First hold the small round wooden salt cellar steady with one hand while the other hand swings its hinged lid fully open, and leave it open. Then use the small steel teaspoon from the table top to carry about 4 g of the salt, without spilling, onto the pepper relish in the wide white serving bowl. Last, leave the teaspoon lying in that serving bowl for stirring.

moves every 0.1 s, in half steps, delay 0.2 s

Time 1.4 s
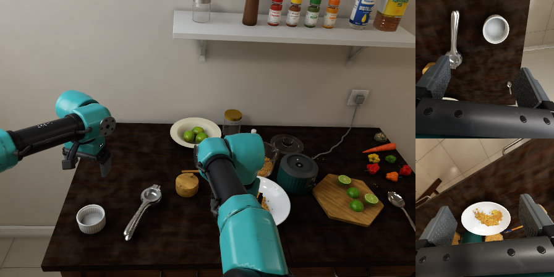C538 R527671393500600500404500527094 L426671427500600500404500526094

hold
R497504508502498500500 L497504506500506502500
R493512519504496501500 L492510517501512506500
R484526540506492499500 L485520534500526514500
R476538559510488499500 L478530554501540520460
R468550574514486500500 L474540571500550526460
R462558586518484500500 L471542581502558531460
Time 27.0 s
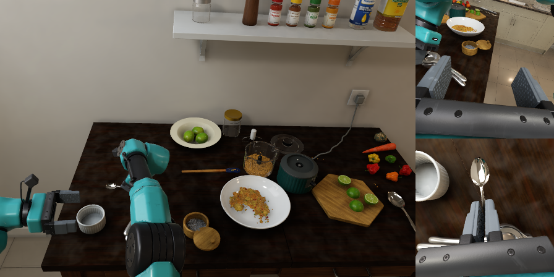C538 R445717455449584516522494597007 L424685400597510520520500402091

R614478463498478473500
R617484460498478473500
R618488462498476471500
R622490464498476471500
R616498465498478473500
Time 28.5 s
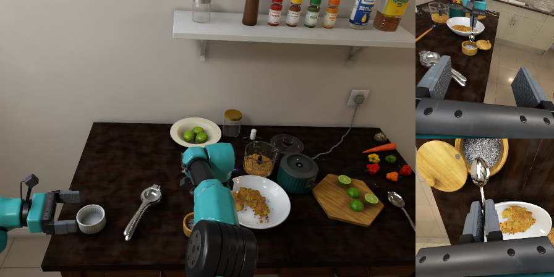C538 R519710433501600501470500595007 L424685400597510520520500402091

R498518498501500496500
R496530499501500494500
R496534499503500494500
R494534499503500492500
R494528499503500492500
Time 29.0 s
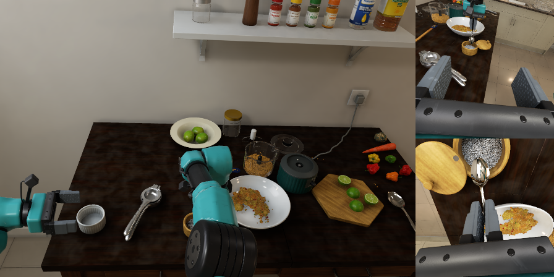C538 R518714433504600501470500595007 L424685400597510520520500402091

R494524499500498500500
R498518498497498510500
R498518500493498519500
R496516499492496525500
R496516499492496527500
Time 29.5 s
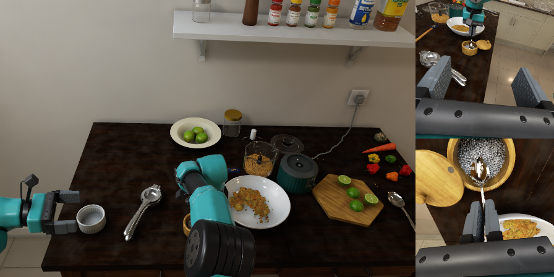C538 R517721432505600502469500595007 L424685400597510520520500402091

R494514499490496527500
R490512501490494527500
R490512503490494527500
R496510501490498527500
R500506500490500527500
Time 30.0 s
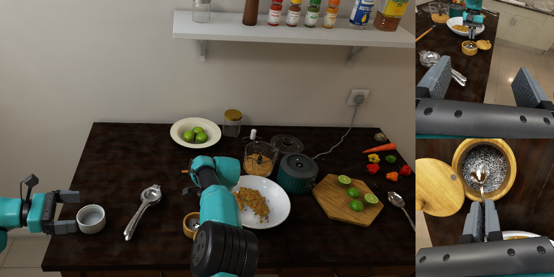C538 R515725432481598493465500594007 L424685400597510520520500402091

R506500501491504525500
R510496501493508521500
R510492503497512510500
R508490503498514498500
R504488503502516484500
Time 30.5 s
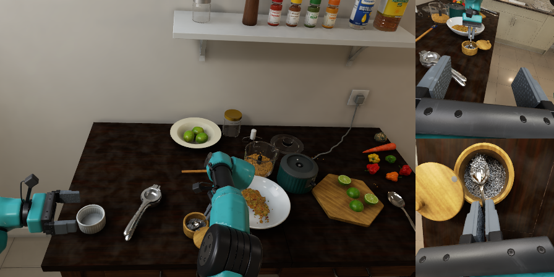C538 R516726433459590486467500594007 L424685400597510520520500402091

R506484503506514475500
R506482503508514471500
R506488503506514471500
R499492504506510471500
R497500504506508473500
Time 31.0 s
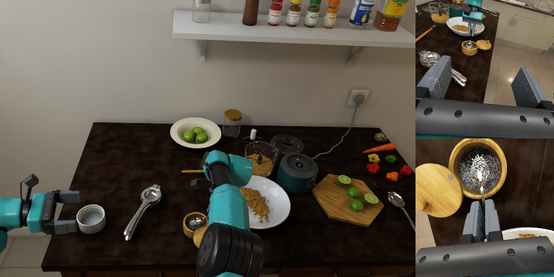C538 R518723433471595494480501598007 L424685400597510520520500402091

R494504501505508478500
R492510499502506488500
R492512499500506502500
R494514497498508514500
R495514495497508522500
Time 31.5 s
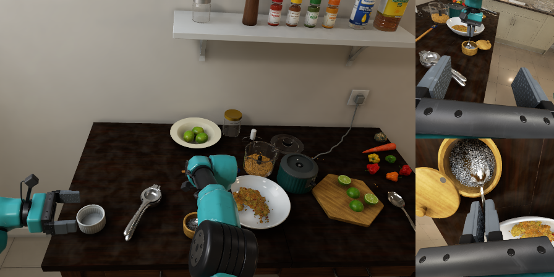C538 R517723434491600499489500599007 L424685400597510520520500402091

R493514495498508526500
R495512495498504528500
R498510498498500530500
R504506501498496530500
R508504501498494528500
